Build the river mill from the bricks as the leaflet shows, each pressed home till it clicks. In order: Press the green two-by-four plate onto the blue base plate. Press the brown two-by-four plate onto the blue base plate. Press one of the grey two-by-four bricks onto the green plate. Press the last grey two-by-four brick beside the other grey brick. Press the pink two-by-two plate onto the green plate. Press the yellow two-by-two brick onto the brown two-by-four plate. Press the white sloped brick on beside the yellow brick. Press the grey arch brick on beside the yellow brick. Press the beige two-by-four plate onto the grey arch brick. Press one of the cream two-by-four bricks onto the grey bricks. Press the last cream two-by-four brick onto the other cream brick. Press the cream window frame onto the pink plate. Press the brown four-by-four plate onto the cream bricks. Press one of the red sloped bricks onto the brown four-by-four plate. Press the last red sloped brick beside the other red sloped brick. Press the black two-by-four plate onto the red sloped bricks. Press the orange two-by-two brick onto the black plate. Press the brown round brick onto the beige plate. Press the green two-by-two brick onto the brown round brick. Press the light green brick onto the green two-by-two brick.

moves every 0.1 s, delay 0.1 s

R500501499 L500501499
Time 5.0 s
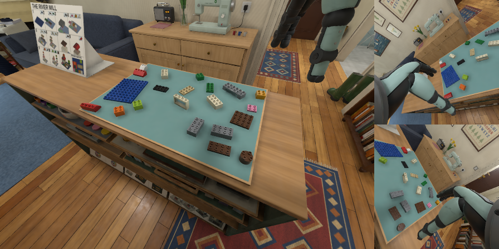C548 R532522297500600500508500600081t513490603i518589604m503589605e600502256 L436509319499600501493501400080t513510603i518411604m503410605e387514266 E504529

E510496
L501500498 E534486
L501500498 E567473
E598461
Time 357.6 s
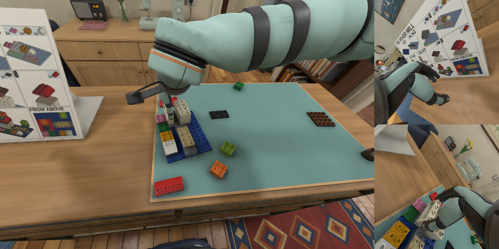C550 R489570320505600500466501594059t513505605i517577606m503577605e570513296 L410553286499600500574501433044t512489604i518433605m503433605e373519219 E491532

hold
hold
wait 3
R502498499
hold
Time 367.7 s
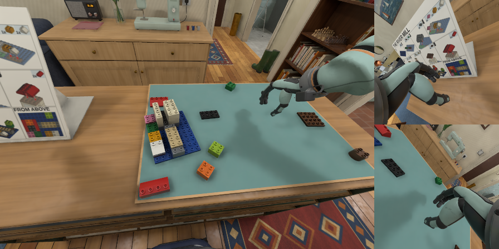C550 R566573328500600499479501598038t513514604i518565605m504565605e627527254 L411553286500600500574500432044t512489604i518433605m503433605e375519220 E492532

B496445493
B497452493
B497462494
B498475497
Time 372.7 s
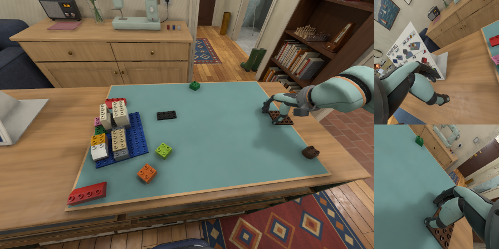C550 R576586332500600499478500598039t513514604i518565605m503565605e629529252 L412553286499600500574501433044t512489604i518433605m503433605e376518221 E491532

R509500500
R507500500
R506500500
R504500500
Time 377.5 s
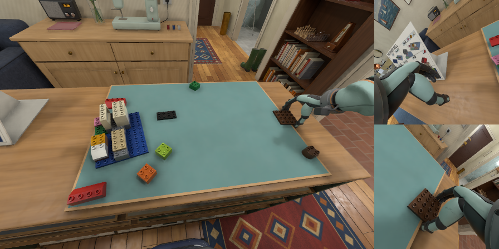C550 R596588333500600501496499600061t513503605i518577606m504576605e631529244 L412553286499600500574501433044t512489604i518433605m503433605e376518221 E491532

Rt500507500i500495500
hold
hold
R502499500
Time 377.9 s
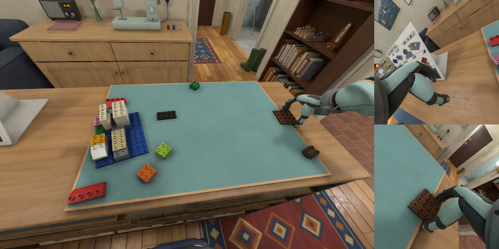C550 R596588333500600501496499600060t513504605i518576606m504576605e631529244 L412553286499600500574501433044t512489604i518433605m503433605e376518221 E491532

R502497500
R501494499
R501492499
R501492499
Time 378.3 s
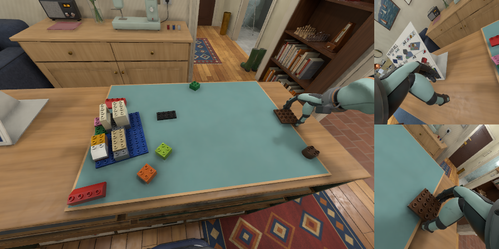C550 R596586333500600501496499600060t513504605i518576606m504576605e631529244 L412553286499600500574501433044t512489604i518433605m503433605e376518221 E491532

R502493499
hold
R501498500
hold
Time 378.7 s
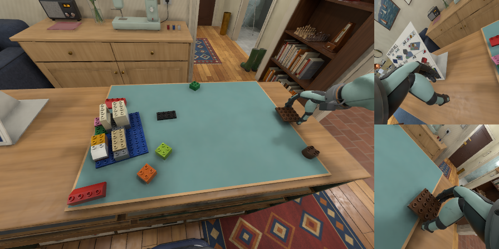C550 R596584333500600501496499600060t513504605i518576606m504576605e631529244 L412553286499600500574501433044t512489604i518433605m503433605e376518221 E491532

hold
R500497499
R498494499
R495490499
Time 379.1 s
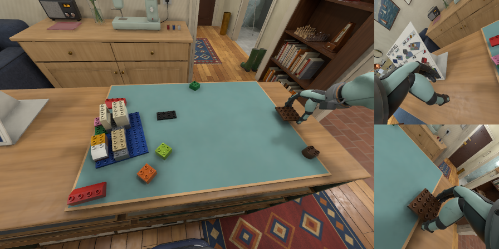C550 R595583333500600501496499600060t513504605i518576606m504576605e631529244 L412553286499600500574501433044t512489604i518433605m503433605e376518221 E491532

R492486499
R490482498500499501500
R487478498
R485474498500499500500
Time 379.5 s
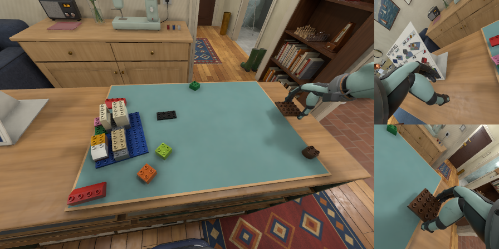C550 R591576333499600501495499600060t513504605i518576606m504576605e631528244 L412553286499600500574501433044t512489604i518433605m503433605e376518221 E491532

R483472498500498500500
R477476497500498500500
R471484497500498500500
R467492496499498500500
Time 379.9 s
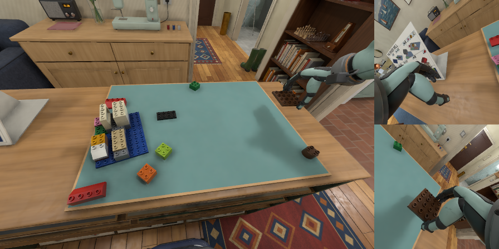C550 R581565332500600501493499600060t513504605i518576606m504576605e630527248 L412553286499600500574501433044t512489604i518433605m503433605e376518221 E491532

R464498495500497500500
R463500496500497501500e488493526
R463500496500497501500
R463498496500497500500
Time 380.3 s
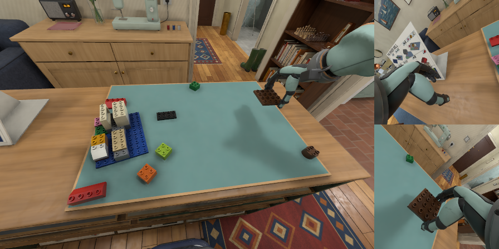C550 R565564331500600501489499599060t513504605i518576606m504576605e626526257 L412553287499600500574501433044t512489604i518433605m503433605e376518221 E491532

R463499496500497500500
R462499495500497501500
R462499495500497501500
R463499495e474491529
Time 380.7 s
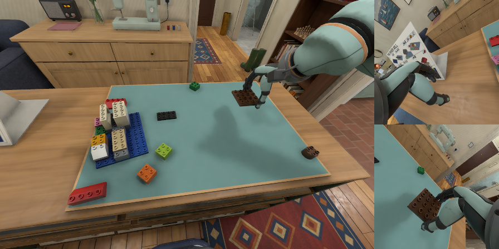C550 R548564329500600500485500599060t513504605i518576606m504576605e620524268 L412553287499600500574501433044t512489604i518433605m503433605e376518221 E491532

R463499495500498500500
R463500496500497500500
R463500496501497501500
R463500495501497501500
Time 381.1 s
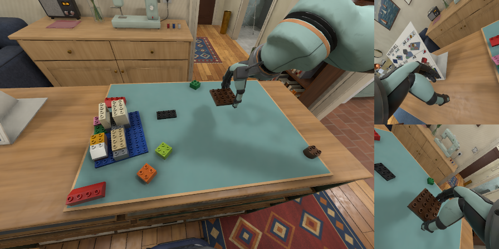C550 R531563327500600500481500598060t513504605i518576606m504576605e610520278 L412552286499600500574501433044t512489604i518433605m503433605e376518220 E491532

R463500494500497501500
R464500494500497501500
R464500494500497500500
R464500495500497500500
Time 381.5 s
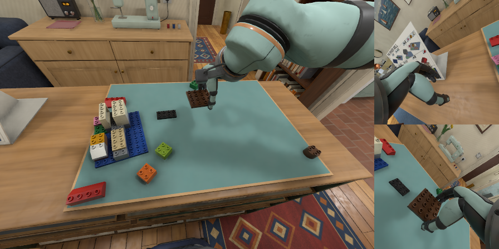C550 R514563325500600500477500597060t513504605i518576606m504576605e597518288 L412552286499600500574501433044t512489604i518433605m503433605e376518220 E491532

R464499496500497501500
R464499496501497501500
R464499495501497501500
R463499495500497501500
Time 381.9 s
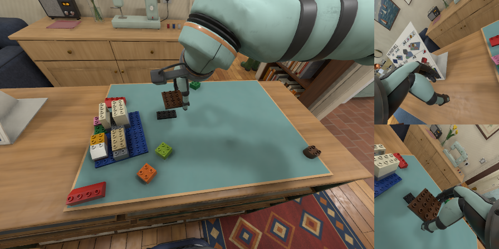C550 R497564323500600500473500596060t513504605i518576606m504576605e582516294 L412552286499600500574501433044t512489604i518433605m503433605e376518220 E491532

R463499496
R464500495501498500500
R465500495501497500500
R466499496500497501500
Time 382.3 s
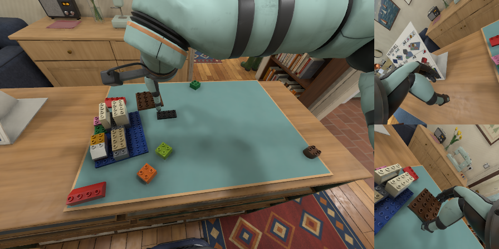C550 R480564322500600500469500595060t513504605i518576606m504576605e566515297 L412552286499600500574501433044t512489604i518433605m503433605e376518220 E491532

R467499496500497501500
R470500497
R473500497501498501500
R477499497501498501500
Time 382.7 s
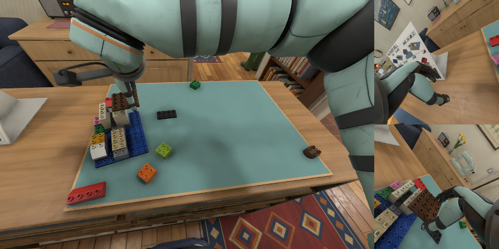C550 R466564321500600500466500594060t513504605i518576606m504576605e552515297 L412552286499600500574501433044t512489604i518433605m503433605e376518221 E491532

R481500497501498501500
R486504497
R492507498
R497508499
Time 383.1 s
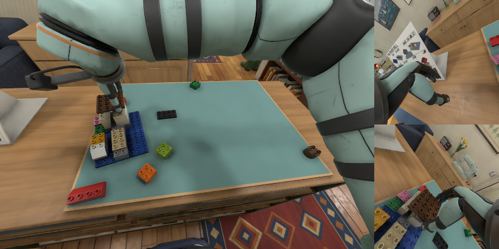C550 R457565320500600501464499593060t513504605i518576606m504576605e544517297 L412552286499600500574501433044t512489604i518433605m503433605e376518221 E491532

R500506499
R502503499
R502501499
hold
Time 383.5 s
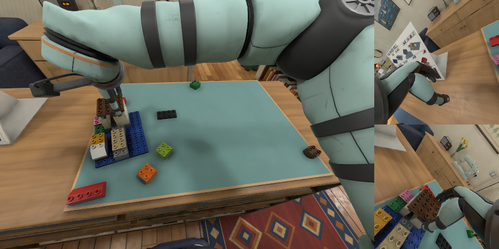C550 R457568320500600501464499593060t513504605i518576606m504576605e542518297 L412552286499600500574501433044t512489604i518433605m503433605e376518221 E491532

hold
hold
R501500500499499501500
R501501500
R501502500
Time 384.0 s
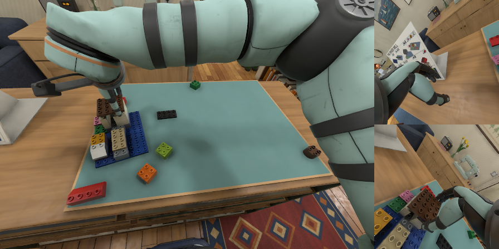C550 R457568320499600500464499593060t513504605i518576606m504576605e543519297 L412552286499600500574501433044t512489604i518433605m503433605e376518221 E491532

R501502499
R501501499500500501500
R501501499
hold
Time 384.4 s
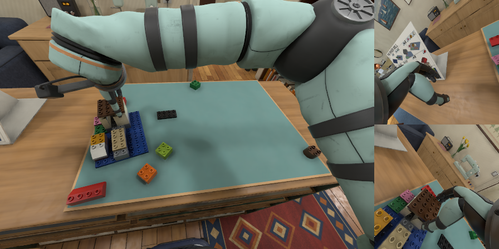C550 R456569320498600500463499593060t513504605i518576606m504576605e543519298 L412552286499600500574501433044t512489604i518433605m503433605e376518221 E491532

hold
hold
R501500499
R501501499
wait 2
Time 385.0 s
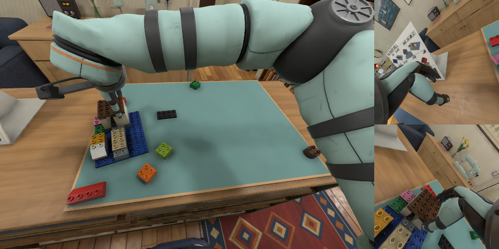C550 R456570320498600500463499593060t513504605i518576606m503576605e543520298 L412552286499600500574501433044t512489604i518433605m503433605e376518221 E491532

R501500499
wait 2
Rt501505500i499497500
Rt500502500i500499500m500499500
Rt500499500i500501500m500501500
Rt500499500i500502500m500502500
Rt500498500i500502500m500502500
Rt500498500i500503500m500503500
Rt500497500m500503500
Rt500497500m500503500
Rt500497500i500501500
Ri500501500
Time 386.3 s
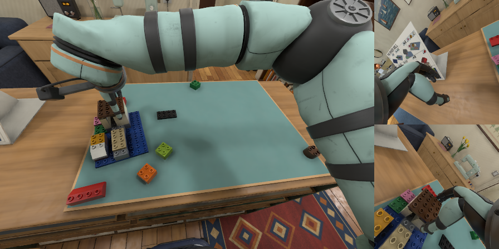C550 R456570320498600500463499593070t513498605i518580606m503581605e543520298 L412552286499600500574501433044t512489604i518433605m503433605e376518221 E491532

Ri500501500m500501500
Ri500501500
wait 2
R502498499
R502497499
R502496499
R501496499
R501494499
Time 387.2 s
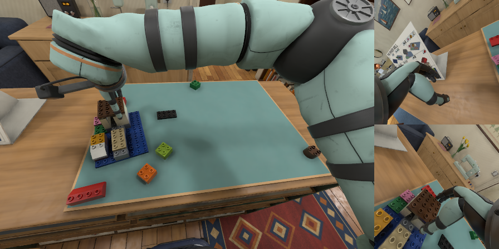C550 R456569320498600500463499593072t513497605i518581606m503582605e543520298 L412552286499600500574501433044t512489604i518433605m503433605e376518221 E491532

R501492499
R501491499
R501491499
R502494499
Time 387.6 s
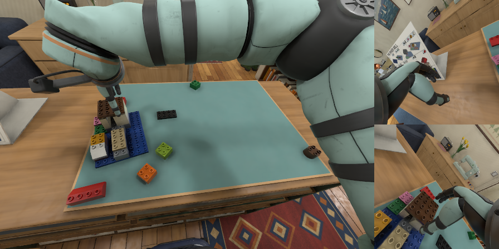C550 R456567320498600500463499593072t513497605i518581606m503582605e543518297 L412552286499600500574501433044t512489604i518433605m503433605e376518221 E491532

hold
hold
hold
R500499498500498499500t500505500i500496500m500495500
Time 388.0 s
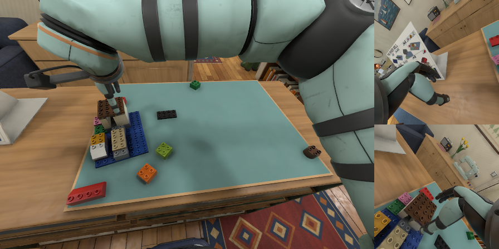C550 R456565320498600500463499593072t513497605i518581606m503582605e543517297 L412552286499600500574501433044t512489604i518433605m503433605e376518221 E491532

R498500497500495499500t500510500i500490500m500489500
R498500497500494500500t500511500i500490500m500488500
R498499498501494500500t500510500i500490500m500488500
R499499498501494500500t500510500i500490500m500495500
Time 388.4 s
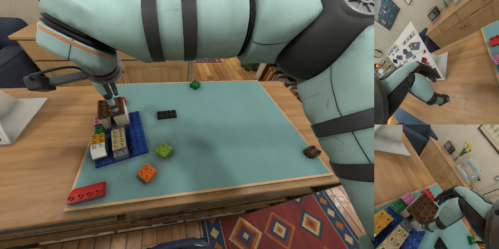C550 R455565320499600500457500590053t513507605i518572606m503571605e543518297 L412552286499600500574501433044t512489604i518433605m503433605e376518221 E491532

R498500498500494500500t500503500i500497500m500495500
R498500498500494500500t500503500i500496500m500496500
R498499497500494500500t500499500m500499500
R499499498500496500500t500506499i500493499m500498499
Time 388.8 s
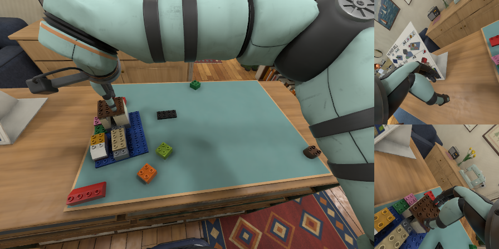C550 R453566319500600500449500586041t513512605i518566606m503565605e543519297 L412552286499600500574501433044t512489604i518433605m503433605e376518221 E491532

R501499499500498500500t500501500i500498500m500499500
Rt500504499i500497499m500497499
R501499498t499500500i500502500m500499500
Rt499500500
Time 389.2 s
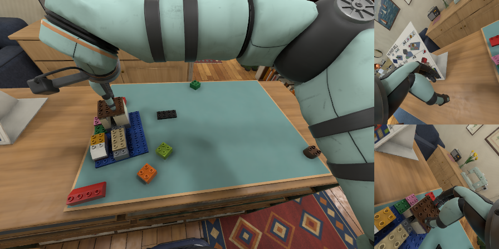C550 R453566319500600500446500584035t513515604i518562605m503563605e543519298 L412552286499600500574501433044t512489604i518433605m503433605e376518221 E491532

Rt500499500
Rm500501500
R502500500
R501501500
R501502499
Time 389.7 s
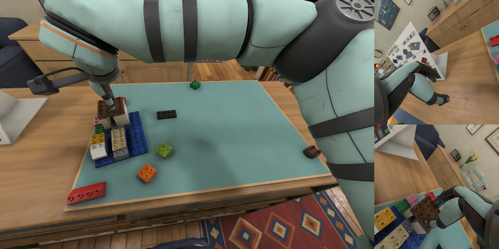C550 R453566319500600500446500584036t513515604i518563605m503564605e543520298 L412552286499600500574501433044t512489604i518433605m503433605e376518221 E491532

R501502499e493508501
R502503499
R502505499
R502506499
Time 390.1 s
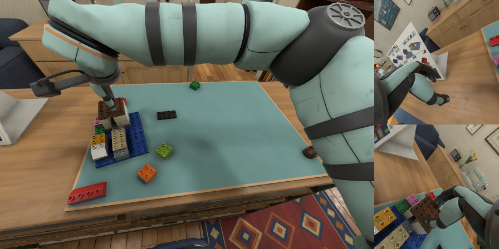C550 R453567319499600500446499584036t513515604i518564605m503564605e542521299 L412553286499600500574501433044t512489604i518433605m503433605e376518221 E491532

R502508499
R501509499
R501510499m500500501
R501511499t501499501
R501512499
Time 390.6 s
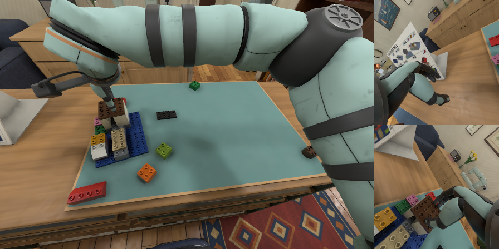C550 R452567320499600501446499584037t512515604i518564605m503564605e542522299 L412553286499600500574501433044t512489604i518433605m503433605e376518221 E491532

Rm500500501
hold
hold
R502511499499500500500
R502511500498500500500
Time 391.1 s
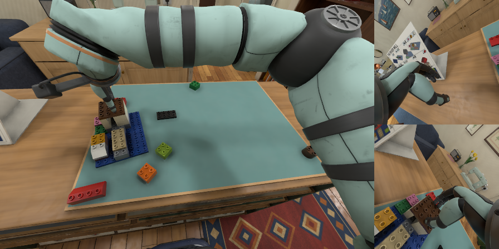C550 R452567320499600501446499584036t512515604i517564605m503564605e542522299 L412553286499600500574501433044t512489604i518433605m503433605e376518221 E491532

R502511500497500501500
R502511500497500501500
R502512499497500500500m500501502
R502512499497500500500i501501501
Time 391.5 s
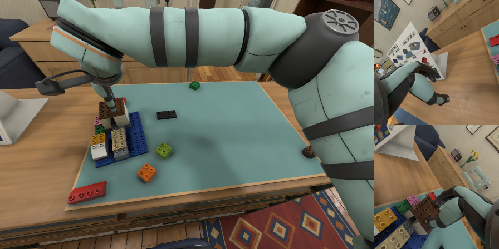C550 R452567320497600498446500584036t512515605i518563605m503563605e543523300 L412553286499600500574501433044t512489604i518433605m503433605e376518221 E491532

R502512499
R502512499498500500500
hold
Rt501500500m500502502
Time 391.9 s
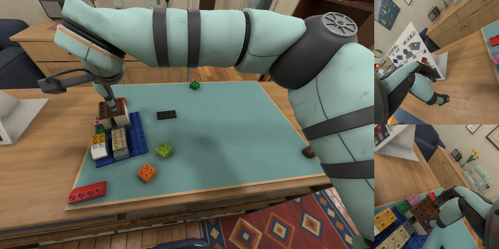C550 R452567320496600497446501584036t513514605i518563606m504563605e544524300 L412553286499600500574501433044t512489604i518433605m503433605e376518221 E491532

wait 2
R501508499i500502500
R501504499499500498500t501501500m500503502
R501498498500500497500m500503503
R501491498501500498500t499500500i500503500
R502487498502500499500t499500500i500501500m500503502
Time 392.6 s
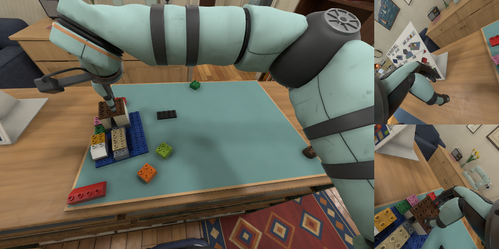C550 R453567320498600497446501584037t514515605i518564606m504563606e543522299 L412553286499600500574501433044t512489604i518433605m503433605e376518221 E491532

R503487498502500499500i500499500m500499499
R502492499m500498498
hold
hold
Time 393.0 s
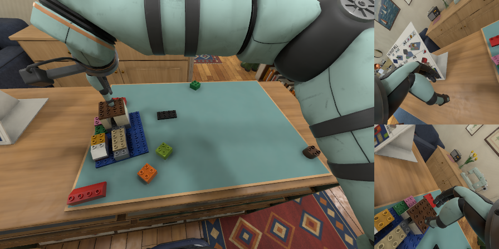C550 R453562320499600500446500584037t513515605i518564606m504565607e543519298 L412552286499600500574501433044t512489604i518433605m503433605e376518221 E491532

hold
R504498499500502500500t500498500i500502500m500502500
R506497501500504500500t500492500i500508500m500508500
R508498503500507500500t500487500i500513500m500513500
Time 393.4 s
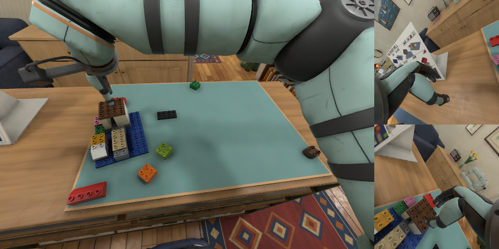C550 R453562320500600499447500585037t513515605i518564606m504564606e543519297 L412553286499600500574501433044t512489604i518433605m503433605e376518221 E491532

R511499504500510500500t500483500i500517500m500517500
R514499506500512500500t500485500m500514500
R517500507500514500500i500508499m500509499
R518500508500516500500
